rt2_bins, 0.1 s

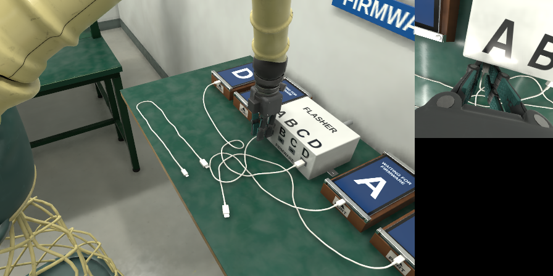R 749 -229 877, 3 -1 -100, -21 -98 0, 15. Base. Camera 158 -675 1503, 48 57 -67, 76 -65 0

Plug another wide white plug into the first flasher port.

0 131 128 128 128 128 128 254 128 128 128
